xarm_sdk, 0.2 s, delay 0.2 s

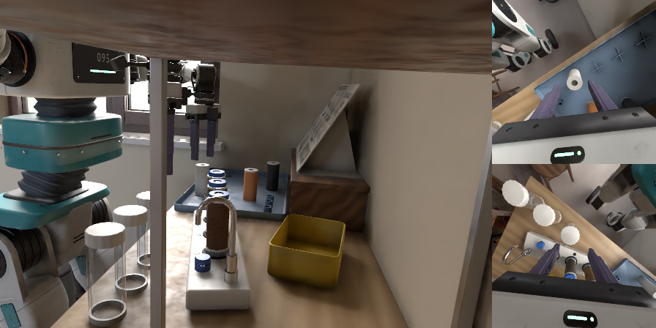R 372 -132 210, 0 0 -100, -57 82 0, 72. L 292 315 143, 0 0 -100, 30 95 0, 70. Base. Camera 707 -806 381, -23 95 -21, 97 24 5
right.set_servo_cartesian([371.7, -131.7, 209.5, -180.0, -0.3, -145.0])
right.set_gripper_position(477)
left.set_servo_cartesian([292.1, 315.4, 143.2, -179.8, 0.1, 162.6])
left.set_gripper_position(465)
base.move(0.0, 0.0, 0.0)

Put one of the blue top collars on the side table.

right.set_servo_cartesian([403.3, -55.2, 212.5, -180.1, -0.1, -152.4])
right.set_gripper_position(449)
left.set_servo_cartesian([292.1, 315.9, 143.2, -179.7, 0.1, 162.5])
